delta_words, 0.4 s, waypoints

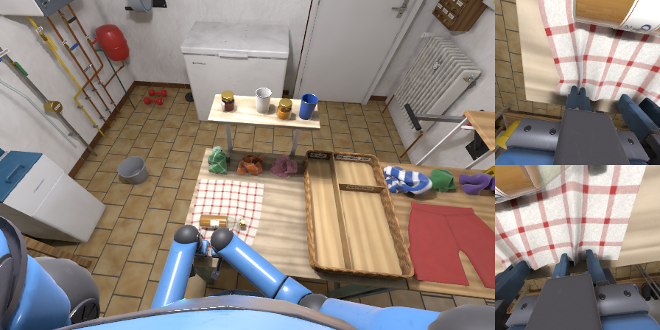R -78 904 204, 0 100 0, 99 0 -10, 34. L -189 904 215, 0 100 1, 99 0 -10, 3. Base. Head 6 54. Camera 918, 0 81 59, 100 0 0

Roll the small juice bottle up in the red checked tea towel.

R down 1 tipaway 0 close 9 L down 3 near 1 cw 1 open 1 B500500500
